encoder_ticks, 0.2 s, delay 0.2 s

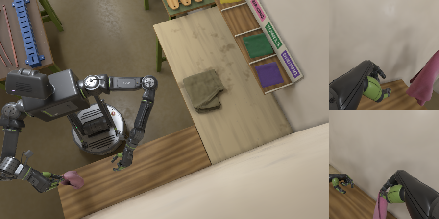R joints 77 27 -29 111 65 -93 54, 480 -52 491, 10 51 -85, 93 25 26, 0, tips 14 43 124, 17 52 126, 6 45 63, -10 43 56, -22 42 51. L joints 97 74 -104 113 128 -15 17, 492 174 317, 3 -83 -56, -98 9 -18, 17, tips 15 -24 124, 15 -69 125, 6 -44 73, -10 -40 66, -21 -39 59. Torso joints 474. Base. Camera 626 378 1624, -25 13 -96, 36 93 4
2920,2351,1717,3311,2789,984,2664,0,14,43,124,17,52,126,6,45,63,-10,43,56,-22,42,51,3147,2888,861,3334,3503,1872,2247,17,15,-24,124,15,-69,125,6,-44,73,-10,-40,66,-21,-39,59,474,0,0,2048

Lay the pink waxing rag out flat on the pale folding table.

2921,2351,1717,3311,2789,984,2663,0,16,54,121,18,41,122,6,45,63,-11,42,56,-21,42,51,3083,2926,947,3305,3627,1800,2133,17,15,-24,124,15,-69,125,6,-44,74,-10,-40,66,-21,-39,59,474,0,0,2048
